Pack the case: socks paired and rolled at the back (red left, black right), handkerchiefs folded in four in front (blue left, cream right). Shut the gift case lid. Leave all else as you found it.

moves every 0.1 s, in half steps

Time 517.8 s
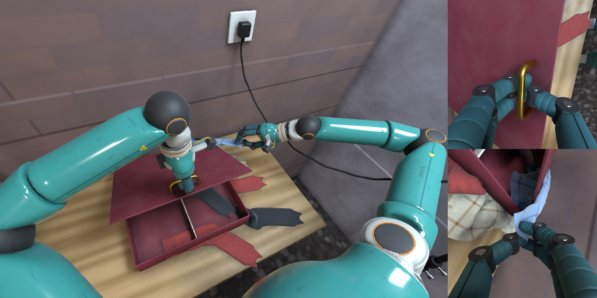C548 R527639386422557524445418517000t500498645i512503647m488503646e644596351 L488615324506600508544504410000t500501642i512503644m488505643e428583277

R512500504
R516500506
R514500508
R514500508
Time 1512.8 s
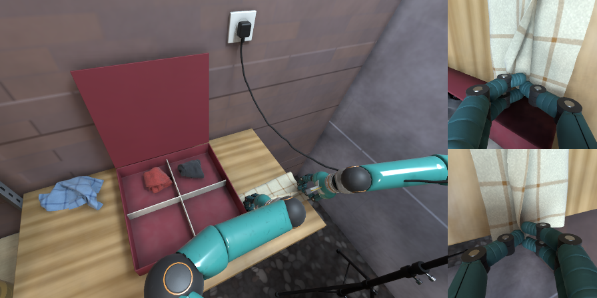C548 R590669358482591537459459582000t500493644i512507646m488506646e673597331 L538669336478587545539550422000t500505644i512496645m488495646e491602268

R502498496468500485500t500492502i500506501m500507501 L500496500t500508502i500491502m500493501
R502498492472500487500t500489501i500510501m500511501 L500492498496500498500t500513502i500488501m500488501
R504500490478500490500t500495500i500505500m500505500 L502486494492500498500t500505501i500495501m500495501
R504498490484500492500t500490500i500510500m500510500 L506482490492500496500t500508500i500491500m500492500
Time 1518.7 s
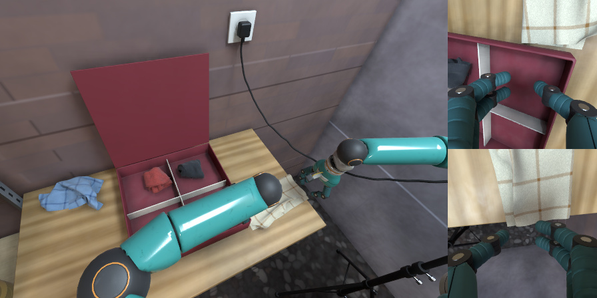C548 R592660355493599513456485589034t500474645i512525647m488525647e668591336 L521652329483594530547535419030t500524646i512477647m488477647e472592267

R544502485 B513509509
R544500485498504500500 B513509509
R542498485 B513509508
R540500485500504500500 B513508508
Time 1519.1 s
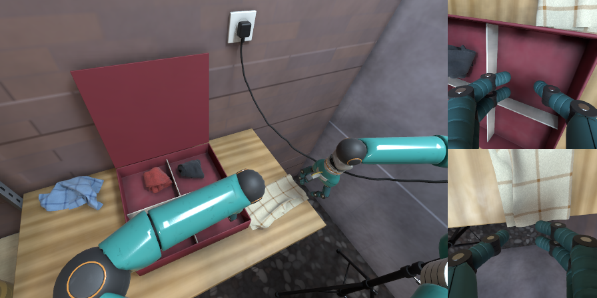C548 R591660355493599512456486589034t500474645i512525647m488525647e668590336 L511652330482594530549535420030t500524646i512477647m488477647e464592267

R538502487 B512508507
R536500489500502500500 B511507507
R532500489500502500500 B510506506
R528500489500502500500 B509506506
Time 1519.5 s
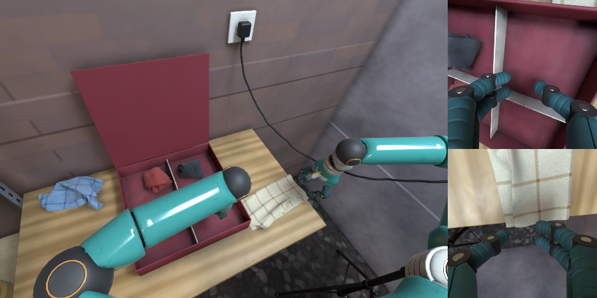C548 R591661355493599513456486589034t500474645i512525647m488525647e667589335 L504652331481594529551535421030t500524646i512477647m488477647e458592267

R526500491500502500500 B508506505
R522500492 B507505505
R518500492500502500500 B505503504
R514500496 B504502503
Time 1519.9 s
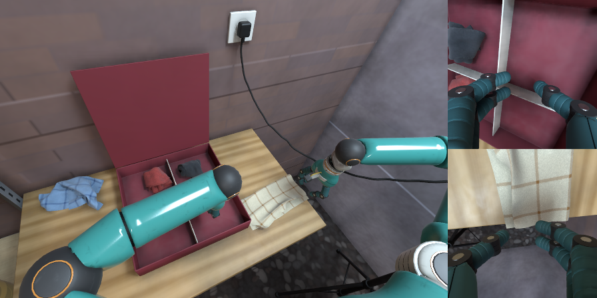C548 R591661355493599513456485589034t500474645i512525647m488525647e667588334 L499652332481594529552535422030t500524646i512477647m488477647e454592266

R510500498 B503502501
R504500498
hold
hold
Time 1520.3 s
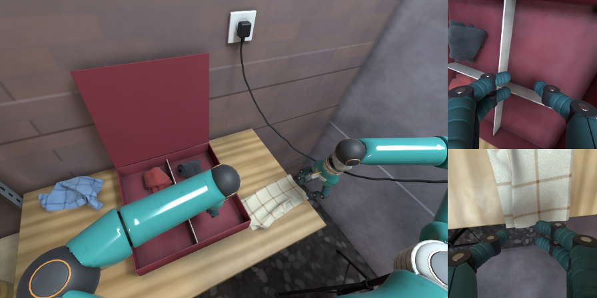C548 R591661355493599513456485589034t500474645i512525647m488525647e667588333 L499652332481594529552535422030t500524646i512477647m488477647e453592267

hold
hold
R500500500500498500500i500501500 L496498498
R500500502502486502500 L482490492
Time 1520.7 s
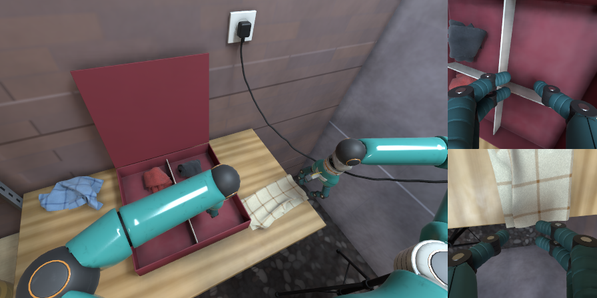C548 R591661355493599513454485588034t500474645i512525647m488525647e667588333 L498651332481594529552535422030t500524646i512477647m488477647e453592266

R498498504504472504500t500499500m500501500 L466482485
R498498506506466504500 L458480483502498502500
R498498506506466504500t500499500i500501500 L456480481
R500498508506466504500m500501500 L456480481
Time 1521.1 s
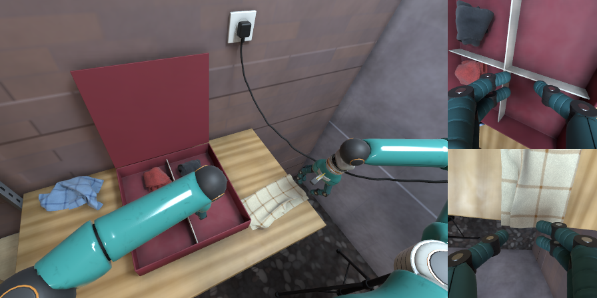C548 R590660356486598514435480573036t500473645i512526647m488526647e669588331 L489647328480593530552536423030t500524646i512477647m488477647e448590259

R500498508506466504500t500499500i500501500m500501500 L454480481502500500500
R498498508504466504500 L454480481
R498498508504466504500t500499500i500501500m500501500 L454480483502498502500
R498502508504466506500t500499500m500501500 L450486487e485488462
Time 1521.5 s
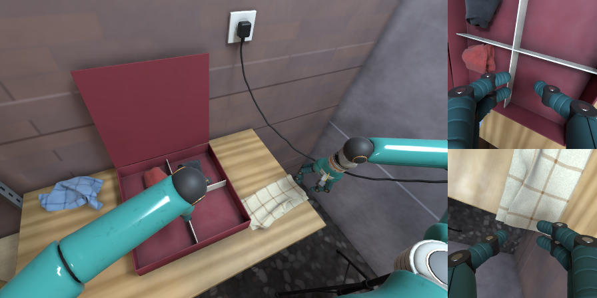C548 R590660358479597513419476553038t500472645i512527647m488527647e671588329 L479643324479593531552538424030t500524646i512477647m488477647e443589250

R500504508504468508500t500499500i500502500m500502500 L444490491
R500504508504468510500t500499500i500501500 L438490493500498500500
R500504506504468510500t500499500i500501500 L438490491
R500504506502468508500t500499500i500501500 L438490489500498500500
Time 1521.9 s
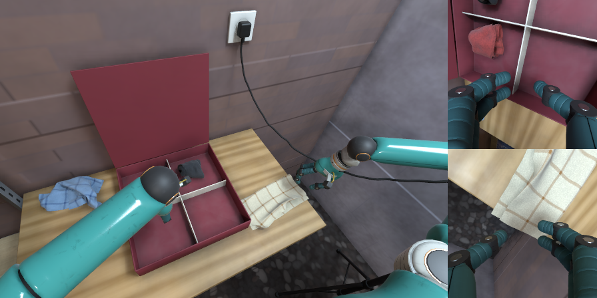C548 R589661359470595510410469532040t500471646i512528647m488528647e674587326 L466641322479593531553538424030t500524646i512477647m488477647e439588241

R500504508502468508500t500498500m500501500 L436492489500498500500
R500506508502468510500i500501500 L436492491
R500506508502468510500i500501500m500501500 L436490491500498500500
R500506508504468508500i500501500m500501500 L438490491
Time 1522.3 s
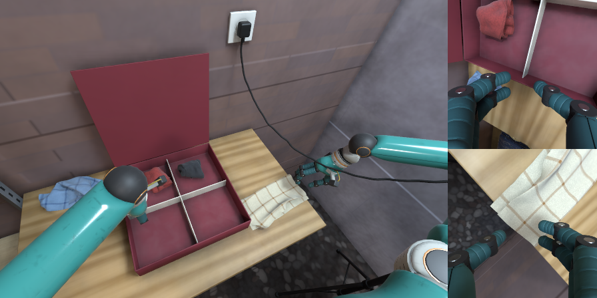C548 R589662361463593503408463512043t500469646i512529647m488529647e674587325 L453639320479593531554538425030t500524646i512477647m488477647e437588233

R498506506504468508500i500501500 L440492491500498500500e497494474
R498508506500468510500 L442496497
R498512508498466512500t500499500i500501500m500501500 L442500503
R498516508498464512500 L440502505
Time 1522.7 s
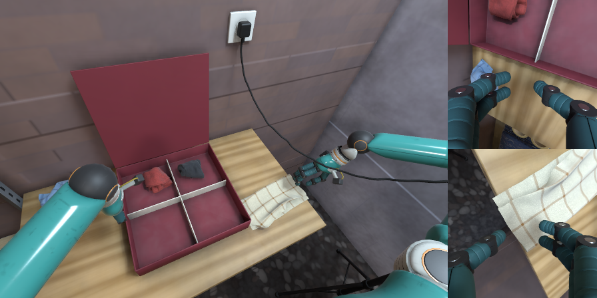C548 R589663362456590494411456489044t500469646i512530647m488530647e674588326 L441638319478593531555537425030t500524646i512477647m488477647e436588229

R498518506498464510500 L440502505
R498518506496466510500 L440502503
R496518506496466512500i500501500m500501500 L440502503
R496518508498466512500 L440502505
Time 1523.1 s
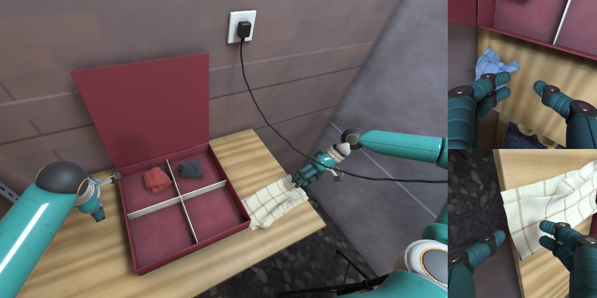C548 R588667363452585479421448468045t500468646i512530647m488530647e670590331 L427638320479593531555537425030t500524646i512477647m488477647e435590228

R498514508498468510500 L446502507
R498508504498480506500e484500518 L468500503
R498504500500492502500
R500500500
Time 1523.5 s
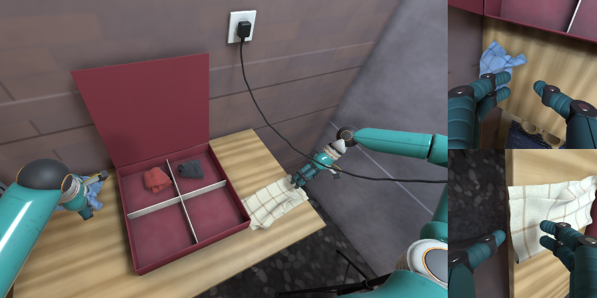C548 R587669364452583471429444457045t500468646i512531647m488531647e666591335 L420638321478593531555538425030t500524646i512477647m488477647e435590228

L500502500
hold
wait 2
L502500500
R502500500
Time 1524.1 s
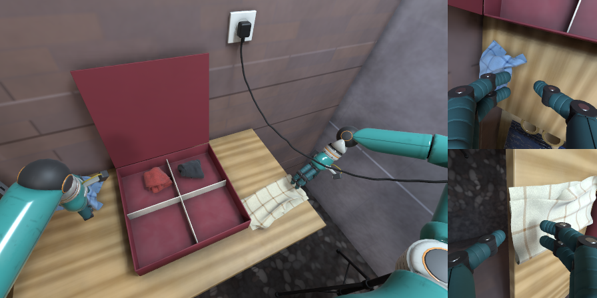C548 R587669364452583471429444457045t500468646i512531647m488531647e667591335 L420638321478593531555538425030t500524646i512477647m488477647e435590228

hold
hold
hold
R496508502
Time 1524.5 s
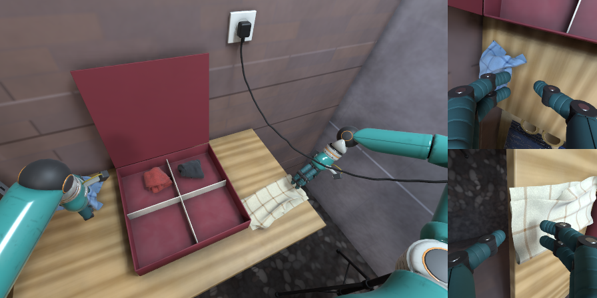C548 R588669364452583471429444457045t500468646i512531647m488531647e667591335 L420638321478593531555538425030t500524646i512477647m488477647e435590228

R494514504
R492516504
R492514504
R494516504
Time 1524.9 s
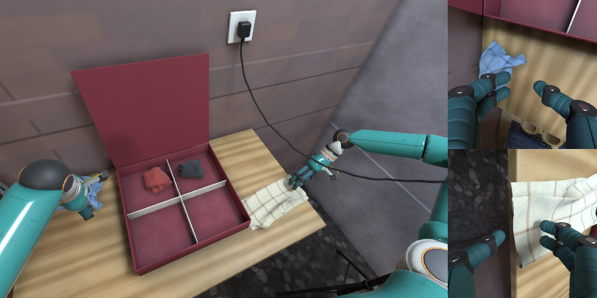C548 R586673365452583471429444457045t500468646i512531647m488531647e665592336 L420638321478593531555538425030t500524646i512477647m488477647e435590228

R500520502
R510514506
R520506512
R520500512
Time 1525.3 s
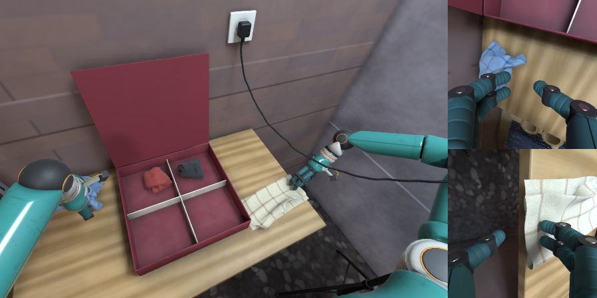C548 R589675366452583471429444457045t500468646i512531647m488531647e665593337 L420638321478593531555538425030t500524646i512477647m488477647e435590228

R516500510i500499500m500499500
R514500508
R514500508
hold
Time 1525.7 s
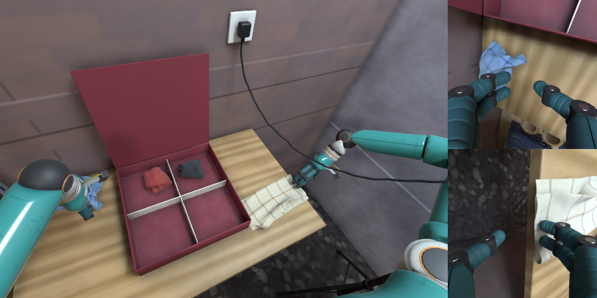C548 R592675368452583471429444457045t500468646i512530647m488530647e665593336 L420638321478593531555538425030t500524646i512477647m488477647e435590228

hold
hold
hold
R490494492
R478490484
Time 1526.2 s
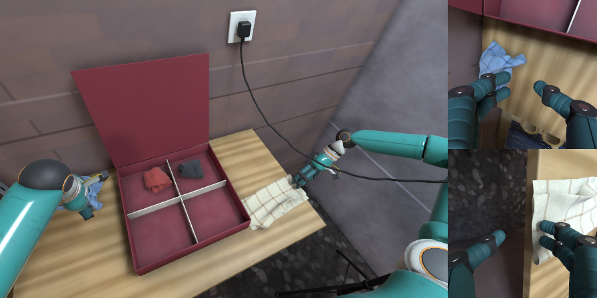C548 R590674367452583471429444457045t500468646i512530647m488530647e665593336 L420638321478593531555538425030t500524646i512477647m488477647e435590228

R474494483
R476504485
R484512492
R494514498
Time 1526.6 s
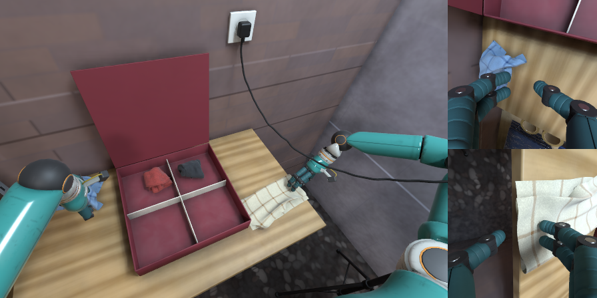C548 R586676364452583471429444457045t500468646i512530647m488530647e664593337 L420638321478593531555538425030t500524646i512477647m488477647e435590228

R508510506
R520504512
R526502517 L500500500
R526502517m500498499
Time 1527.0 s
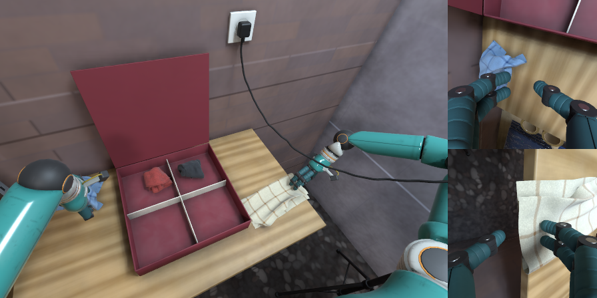C548 R589676367452583471429444457046t500468646i512532647m488532647e665594337 L420638321478593531555538425030t500524646i512477647m488477647e435590228

R516502510i500498500
R508502504m500497499
Ri500497500
Ri500497499
Ri500496499m500497500
R500502500500500500500t500503500i500495499m500496500
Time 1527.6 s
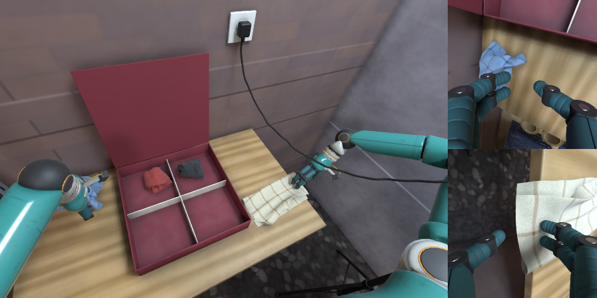C548 R591676368452583471429444457045t500468646i512531647m488531646e665594337 L420638321478593531555538425030t500524646i512477647m488477647e435590228

R500500500494500508500t500504500i500495500m500495500
R498498498488500518500i500498500m500498500
R496498498485500524500i500498500m500498500
R494496498485500526500t500508500i500492500m500492500
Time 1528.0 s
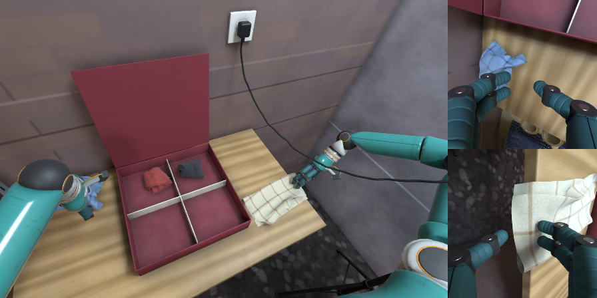C548 R590675367443574465436433461038t500472646i512528646m488528646e665595337 L420638321478593531555538425030t500524646i512477647m488477647e435590228

R494494496485500526500t500512500i500488500m500488500
R494494496488500522500t500505500i500495500m500495500
R494494498490500516500t500505500i500495500m500495500e502520502
R494494498494500512500t500505500i500495500m500495500e508526498
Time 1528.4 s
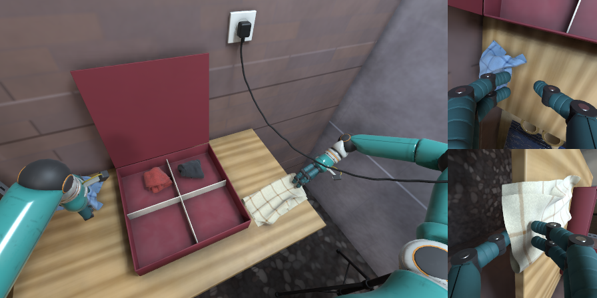C548 R589674367433562459447421468022t500481646i512519646m488519646e664598338 L420638321478593531555538425030t500524646i512477647m488477647e435590228

R498496498496500506500e508518496
Rt500505500i500495500m500495500
Rt500505500i500495500m500495500
Rt500505500i500495500m500495500
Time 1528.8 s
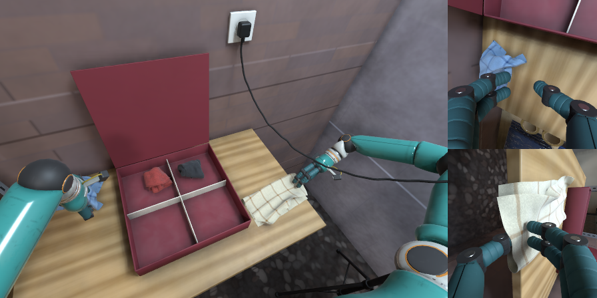C548 R588673366431558458450419470009t500487646i512513647m488513647e665601338 L420638321478593531555538425030t500524646i512477647m488477647e435591228

Rt500505500i500495500m500495500
Rt500505500i500495500m500495500
Rt500505500i500495500m500495500
Rt500505500i500495500m500495500
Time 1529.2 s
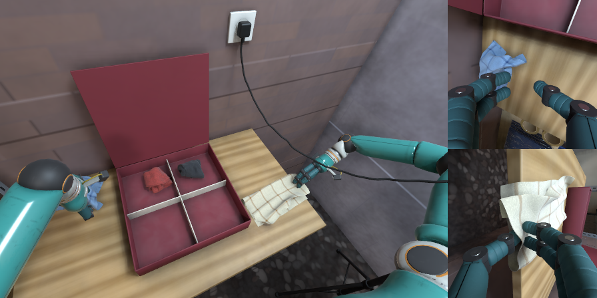C548 R588673366431558458450419470000t500492646i512507647m488508647e665601338 L420638321478593531555538425030t500524646i512477647m488477647e435591228

Rt500506500i500495500m500494500
Rt500502499i500494499m500494499
Rt500505497i500496498m500496498
Rt500510496i500492497m500493497
Rt500515494i500490496m500490496
Rt500516493i500489495m500489495
hold
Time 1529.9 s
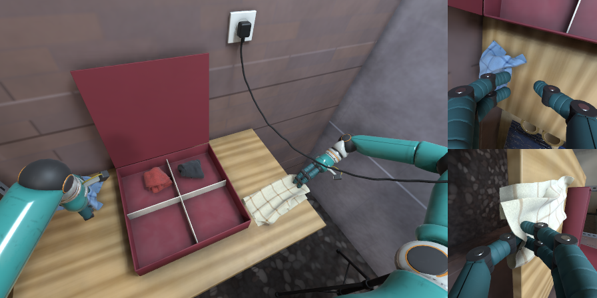C548 R589673366431558458450419470000t500494647i512505647m488506648e665601338 L420638321478593531555538425030t500524646i512477647m488477647e435591228

R498494498504500496500
R500482500510500484500
R502470502512500478500
R508468506512500478500
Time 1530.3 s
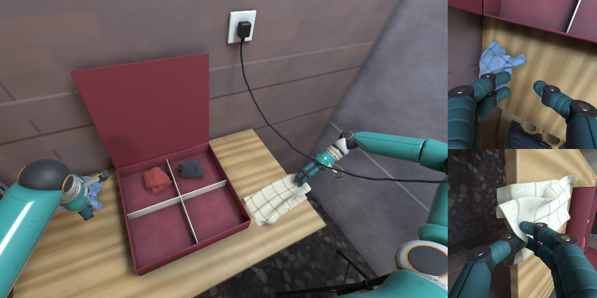C548 R589670367436567461443426465000t500495646i512504647m488505647e667597336 L420638321478593531555538425030t500524646i512477647m488477647e435591228

R514468508512500480500
R516470508512500480500
R516466508512500478500
R516462510515500476500
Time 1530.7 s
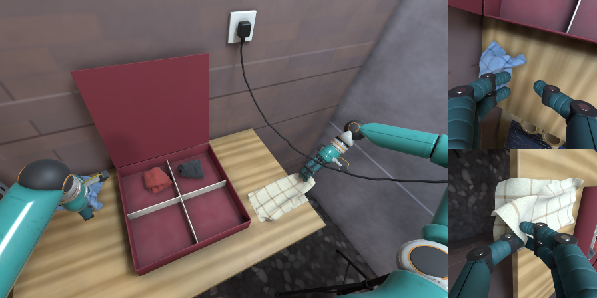C548 R592663369448579469432439459000t500495646i512504647m488505647e668592333 L420638321478593531555538425030t500524646i512477647m488477647e435591228

R516460510515500474500
R518458508515500474500
R516458508515500476500
R512462508515500476500
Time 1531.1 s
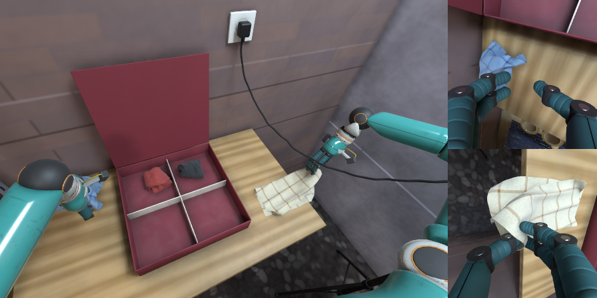C548 R596654371464591478422458453000t500495646i512504647m488505648e669589331 L420638321478593531555538425030t500524646i512477647m488477647e435591228

R508464508512500478500
R506464506512500478500
R506474504510500482500
hold
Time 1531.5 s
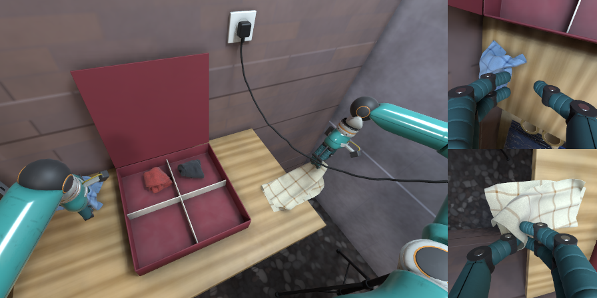C548 R598647373478597487417475450000t500495646i512504647m488505648e668589332 L420638321478593531555538425030t500524646i512477647m488477647e435591228

R502498500
hold
R500500500
hold
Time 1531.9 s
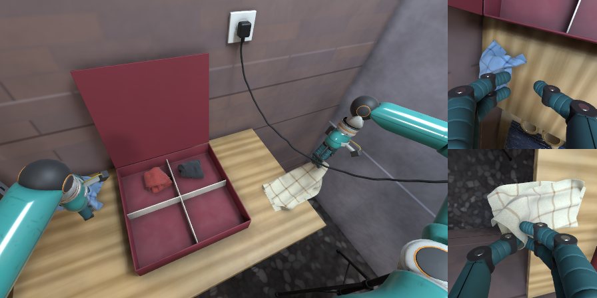C548 R599647373479597488417476450000t500495646i512504647m488505648e668589332 L420638321478593531555538425030t500524646i512477647m488477647e435591228

hold
hold
hold
hold
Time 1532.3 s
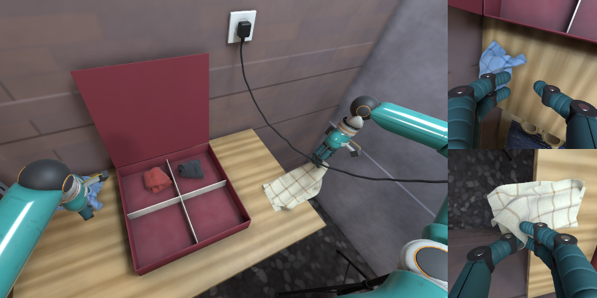C548 R599647373479597488417476450000t500495646i512504647m488505648e668589332 L420638321478593531555538425030t500524646i512477647m488477647e435591228

R508516502496498508500
R514532506490498516500
R518536510488500520500
R516534512488500520500
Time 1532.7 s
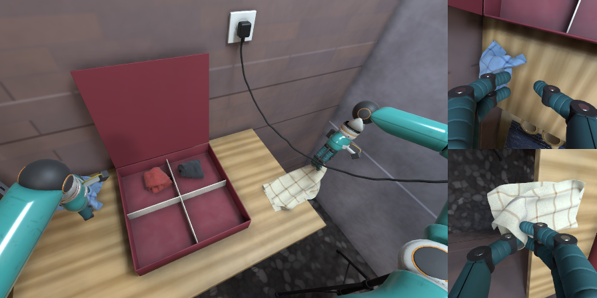C548 R601653374468593481421463452000t500495646i512504647m488505648e670589331 L420638321478593531555538425030t500524646i512477647m488477647e435591228

R514530510490500520500
R510530506490500520500
R510530504490500518500
R510530506490500518500
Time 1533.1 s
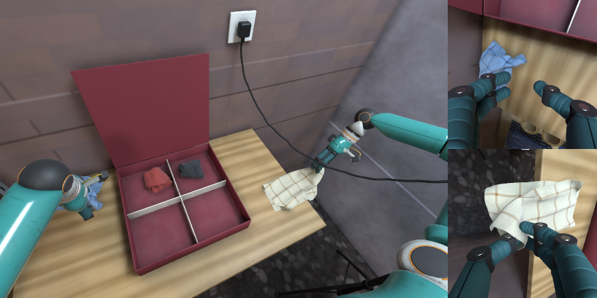C548 R603659375457586474426450455000t500495646i512504647m488505647e670590331 L420638321478593531555538425030t500524646i512477647m488477647e435591228

R510530506490500518500
R508528504490500518500
R506524502490500518500
R502524500490500516500
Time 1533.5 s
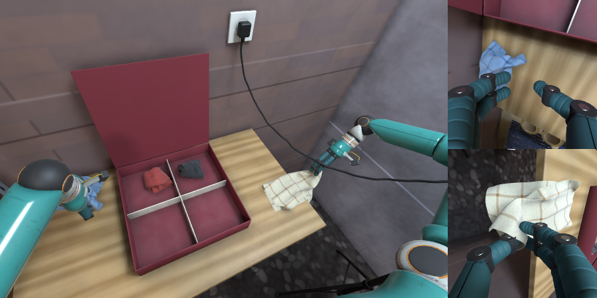C548 R604665376445576467435435460000t500495646i512504647m488505647e669593333 L420638321478593531555538425030t500524646i512477647m488477647e435591228

R500524500490500516500
R500522500492500514500
R492516494494500510500
R484510490496500506500
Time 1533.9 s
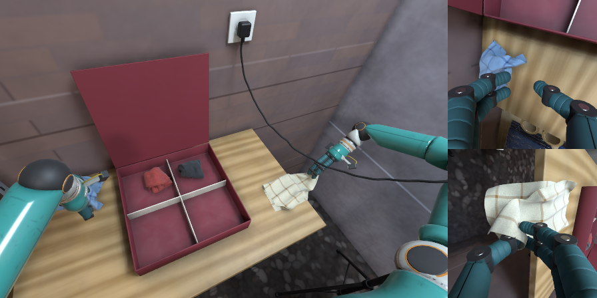C548 R603669375438569462441428464000t500495646i512504647m488505647e667597335 L420638321478593531555538425030t500524646i512477647m488477647e435591228

R478508488498500504500
R478506486498500504500
R488504490
R496502498
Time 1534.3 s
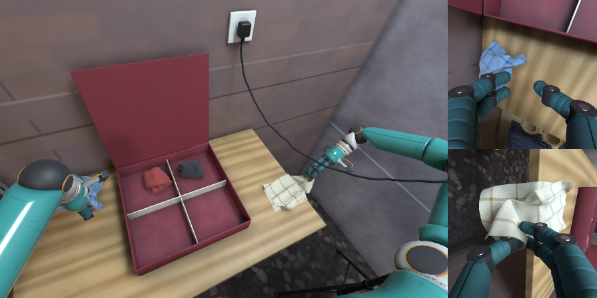C548 R600670373437567461443426465000t500495646i512504647m488505647e667598336 L420638321478593531555538425030t500524646i512477647m488477647e435591228

hold
hold
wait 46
L536496503498502500500
L570492506496502498500i500501500m500501500
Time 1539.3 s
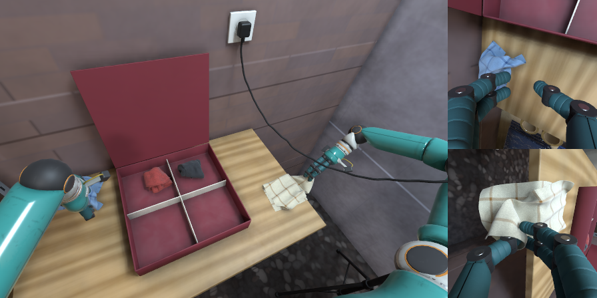C548 R600670373437567462443426465000t500495646i512504647m488505647e667598336 L421638321478593531555537425030t500524646i512477647m488477647e435590229

L584490506494504498500e506488518
L584492504494504496500e508484520
L582496506496504496500
L580498506496504496500
